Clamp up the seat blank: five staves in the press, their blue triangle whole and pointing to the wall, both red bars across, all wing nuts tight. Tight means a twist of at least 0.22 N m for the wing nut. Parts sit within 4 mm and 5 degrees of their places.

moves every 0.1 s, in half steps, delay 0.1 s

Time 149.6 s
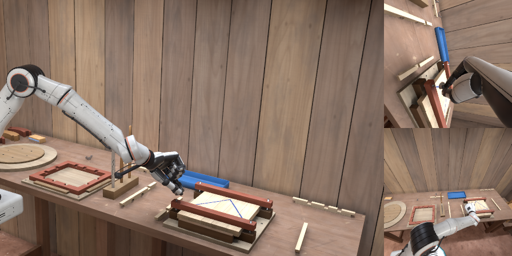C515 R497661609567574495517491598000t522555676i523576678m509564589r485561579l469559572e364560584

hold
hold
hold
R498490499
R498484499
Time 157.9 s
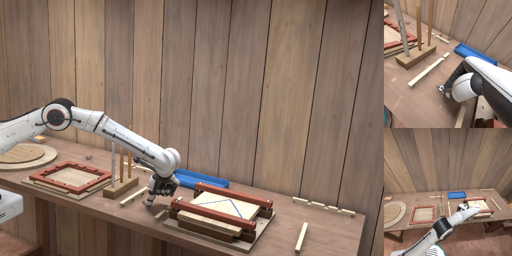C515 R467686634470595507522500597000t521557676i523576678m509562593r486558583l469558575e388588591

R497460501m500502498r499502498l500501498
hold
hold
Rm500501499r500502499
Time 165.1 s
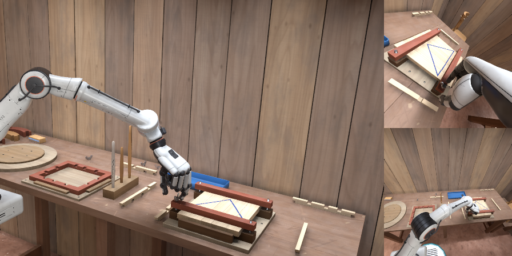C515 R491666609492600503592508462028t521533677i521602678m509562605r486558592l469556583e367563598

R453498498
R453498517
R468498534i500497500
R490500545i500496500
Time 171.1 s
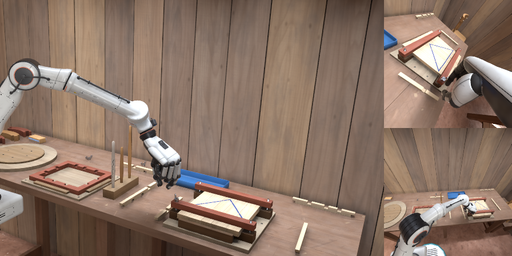C515 R478658613492600503592508463003t522550674i523587675m509561601r486557590l470556581e356555598

R391508533t500500501i500497501
R392506531i500496500
R394506532t501506499i500495499m500500499
R395506534501500503500t500501500i500497500m500500501
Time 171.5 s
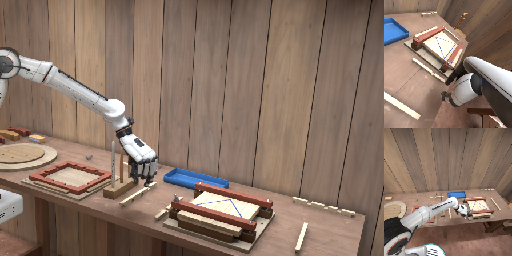C515 R455660620493600503592508463011t521544677i522591678m509562605r486557593l470556584e339547597

R396504539502504501500
R399504542505508497500m500500501
R403504549506510494500
R406504559509512492500t500499500
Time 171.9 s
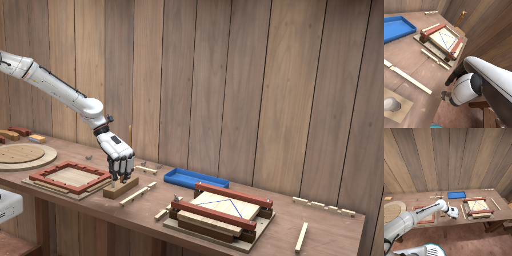C515 R432661628496600505591506460008t521546677i522588678m509562606r486557593l470556584e323543594

R412508569509512492500
R420512576509512492500
R426512582511514493500
R433512586513514493500
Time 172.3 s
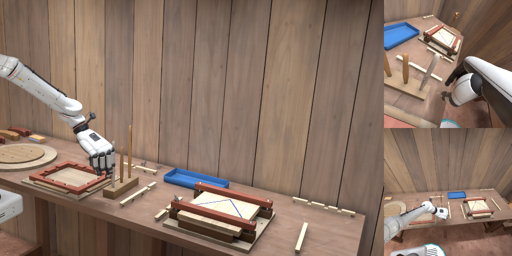C515 R413663643506599511587500452009t521545677i522588678m509562606r486557593l470556584e314542591

R442512591513514492500
R451514596513514492500
R454514601513514492500
R453512603513512492500
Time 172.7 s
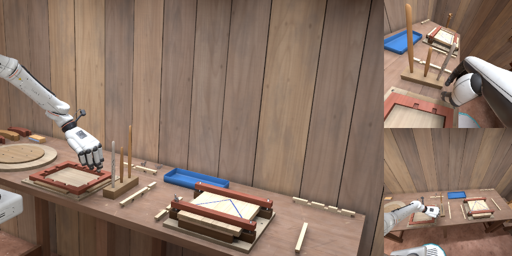C515 R401665663516597518581498442009t521545677i522588678m509562606r486557593l470556584e316542598

R455510603513512492500
R460514603515512492500
R462514601514512494500
R461510599513510493500
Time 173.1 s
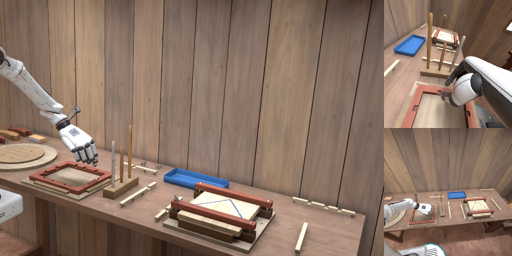C515 R390668688527593525574497432009t521545677i522588678m509562606r486557593l470556584e319547617

R459510598513510493500
R461510599513508493500
R460512601510506495500
R462512601
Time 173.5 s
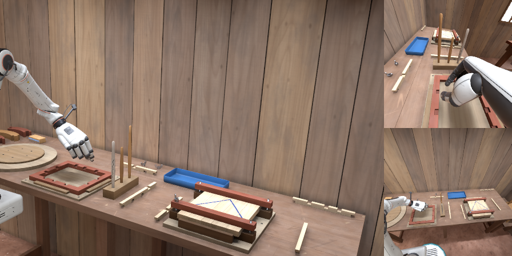C515 R382670707534589530568498427009t521545677i522588678m509562606r486557593l470556584e318552629

R462510601
R462506603
R459506605
R460508601
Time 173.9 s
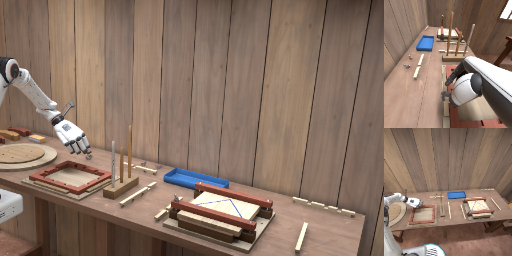C515 R373672730535589530567499426009t521545677i522588678m509562606r486557593l470556584e316563645

R460510601
R464512596
R468520582
R478534558
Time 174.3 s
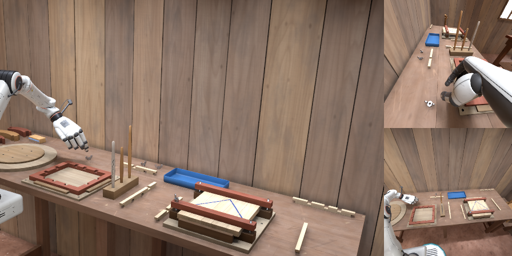C515 R364674752535589530567499425009t521545677i522588678m509562606r486557593l470556584e312579660

R490530532
R498514512
R502500501504498501500
hold
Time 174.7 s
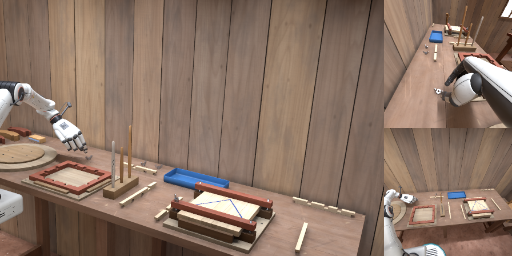C515 R361680761535588531567499426009t521545677i522588678m509562606r486557593l470556584e311589666

hold
hold
hold
R504498495
hold
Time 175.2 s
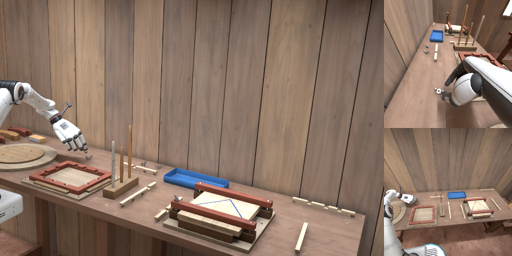C515 R361680761535588532567500426009t521545677i522588678m509562606r486557593l470556584e311588666

R504496495
hold
hold
R512514502500492500500
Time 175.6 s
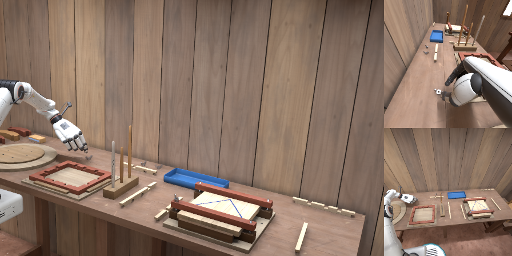C515 R361680760535588532567500426009t521545677i522588678m509562606r486557593l470556584e311588665

R520528504500488500500
R518538503500490500500
R508538500
R503532497
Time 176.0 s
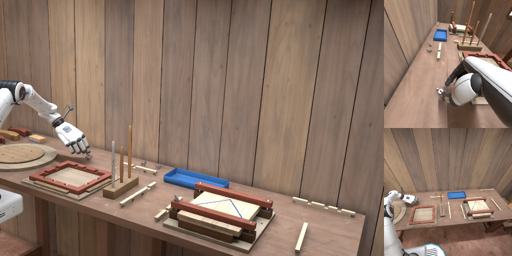C515 R364685762533588533572500430009t521545677i522588678m509562606r486557593l470556584e312589666

R501522496
R501512496502500501500
hold
hold
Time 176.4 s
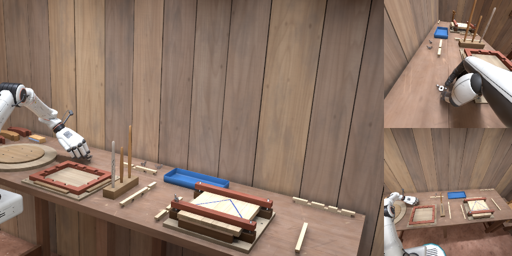C515 R365691762533588534572500431009t521545677i522588678m509562606r486557593l470556584e313591667

hold
Rt500504500i500496500
Rt500506500i500494500
Rt500506500i500494500
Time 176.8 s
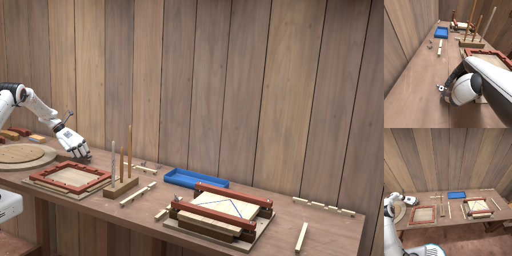C515 R365691762532588534572500431006t521547677i522586679m509562606r486557593l470556584e313591667

Rt500506500i501493500
Rt500505500i501494500
Rt500505500i501493500
Rt500505500i501494500
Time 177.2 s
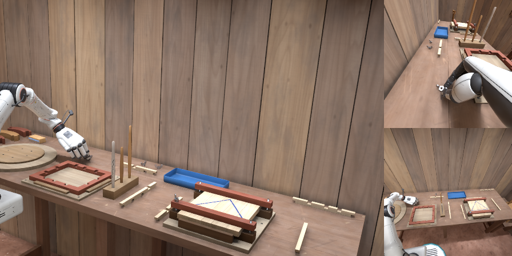C515 R365691762532588534572500431000t522554677i523578679m509562606r486557593l470556584e313591667

Rt500502499i500497499
Rt500508497i501491496m500500498r500500499l500500499
Rt501516494i502486494m500499495r500500496l501500496
Rt502523492i503484493
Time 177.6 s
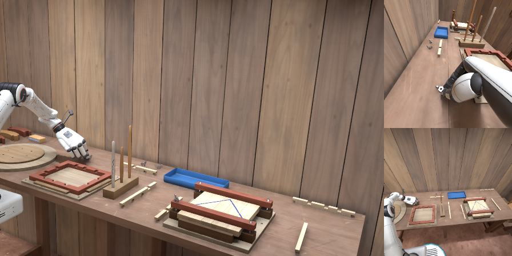C515 R365691761532588534572500431000t521553677i524573678m509562605r486557593l470556584e313591667

R501496498i502486494m500500495r500500496l501501496
R501482498t502522492i502487494m500500495r500500496l501501496
R499464497i502487494r500500496
R499440497i502487494m500500496r500501496l500501497
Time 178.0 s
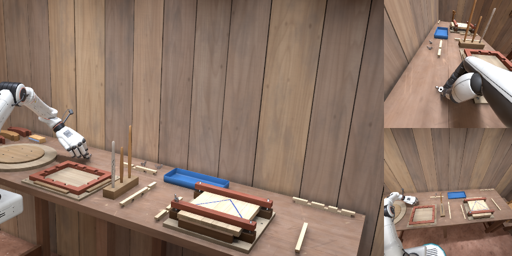C515 R364687762532588534572500431000t521553677i524571678m509561597r486557587l470557578e312589666

R499424496i502487494m500500496r499501496l500501497
R499412496
R501410496i503488494m501500496r499501496l500501497
R501422498
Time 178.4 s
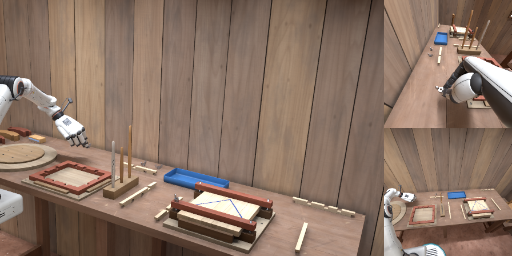C515 R364669761532588534572501431000t521553677i524572678m509561593r486558583l469558575e312581661

R503436499t503522493i503486494m500501497r500502498l500501498
R503462499
Rt503517494i502481493m500502498r500502499
hold
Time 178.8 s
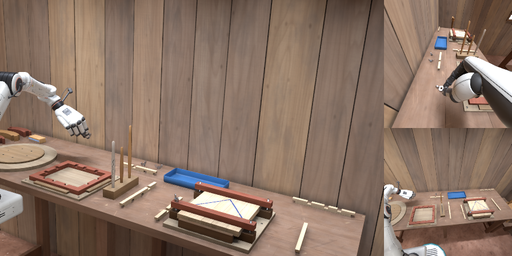C515 R364661761532588534572501431000t522557676i525576679m509562590r486559581l469559573e312578660

R501500498
R505498497
R525494495
R551490491
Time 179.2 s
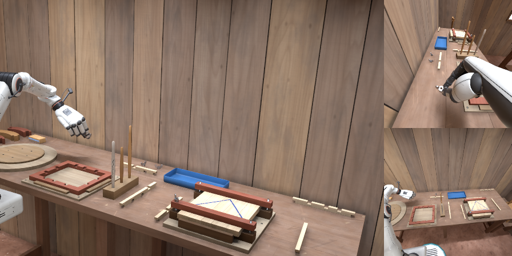C515 R366661761533588534572500431000t522557676i525576679m509564589r486560580l469559573e313579660

R575488488
R588490486
R595488485
R592484487
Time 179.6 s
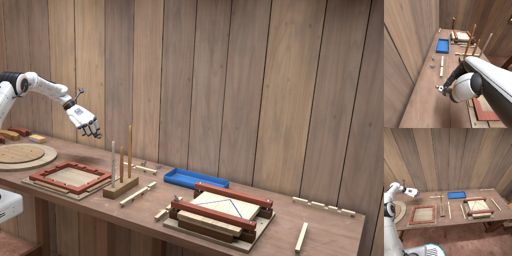C515 R384659759532588534572500431000t522557676i525576679m509564589r486560580l469559573e321578658

R593482485501502498500
R593484485
R592484487
R590482486
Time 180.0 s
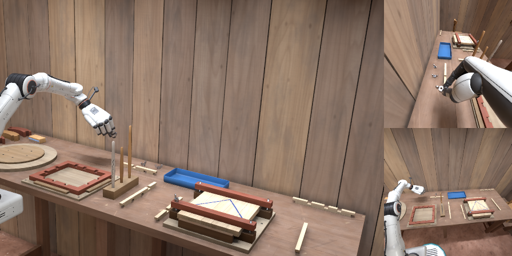C515 R405655757532588533572500430000t522557676i525576679m509564589r486560580l469559573e329580658

R575484488
R557488491t504517494i502481492r499501499l500500499
R531492495501502498500
R509498497
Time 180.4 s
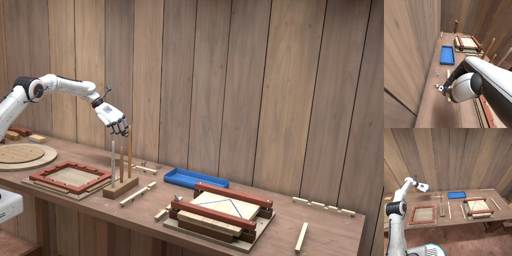C515 R418653755532588533572500430000t522557676i524576679m509564589r486561580l469559572e334582658

hold
hold
hold
hold
R499498497
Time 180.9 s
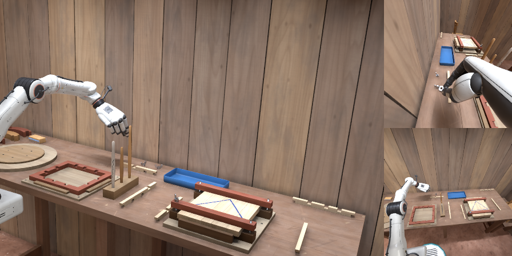C515 R418653755533588533571500430000t522557676i524576678m509564589r485561579l468559572e335583658

R497498497
hold
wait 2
B500498500
B500490500
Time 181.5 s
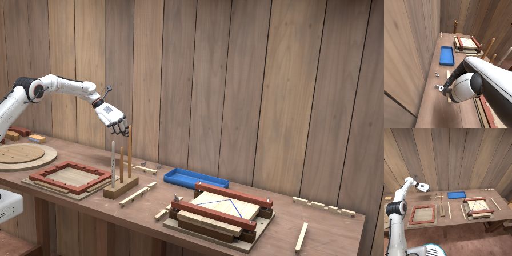C515 R418653755533588533571500430000t522557676i524576678m509564589r485561579l468559572e335583658

B499479500
B498469500
B498460500
B498452500
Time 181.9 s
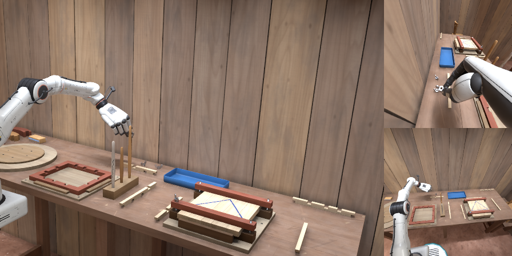C515 R425653752534588533571499430000t522557676i524576678m509564589r485561579l468559572e342583655

B497444499
B497440499
B497436500
B497434500
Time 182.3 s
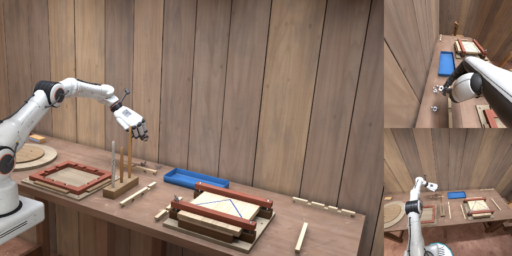C515 R447653741533588533571500429000t522557676i524576678m509564589r485561579l468559572e363583644

B497433499
B497437499
Rt505517494 B497440500
B497445500
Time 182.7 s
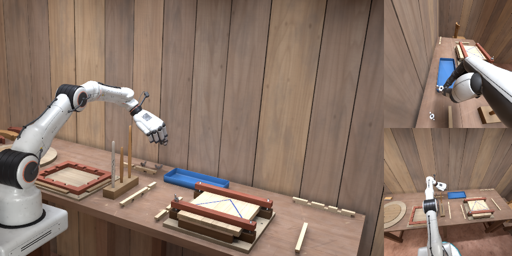C515 R473653728533588533571500429000t522557676i524576678m509564589r485561579l468559572e389583631

B498452499
B498461499
B498470500
B499479500
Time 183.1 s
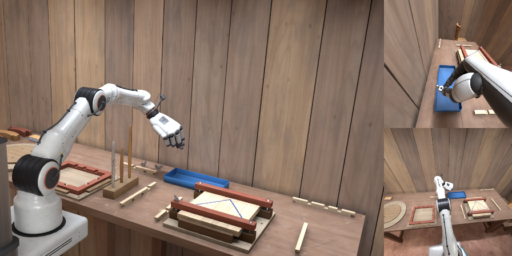C515 R493653718533588533571500429000t522557676i524576678m509564589r485561579l468559572e409583621

B500489500
hold
hold
hold
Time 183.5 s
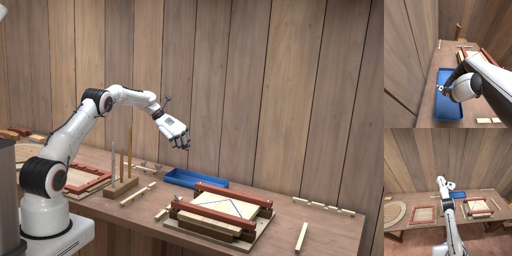C515 R498653715533588533571500429000t522557676i524576678m509564589r485561579l468559572e414583619

hold
R511500470
R525502439
R536500413
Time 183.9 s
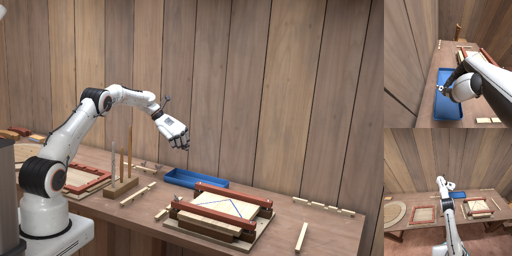C515 R498654714534588533571500429000t522557676i524576678m509564589r485561579l468559572e414581617

R539500401
R540502397
R543506396
R542506394
